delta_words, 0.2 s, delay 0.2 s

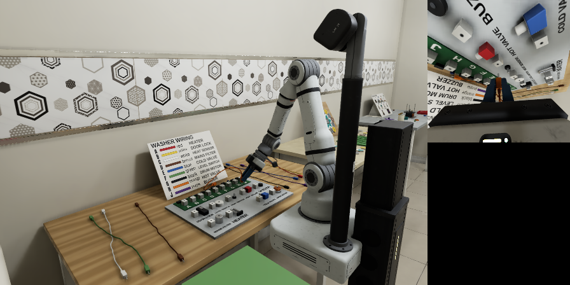R 129 499 1237, -62 78 -12, 19 0 -98, 12. Base. Camera 1415, -1 25 97, 100 3 0

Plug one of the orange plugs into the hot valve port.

R right 4 down 16 away 1 ccw 1 tipleft 1 close 12 B500500500
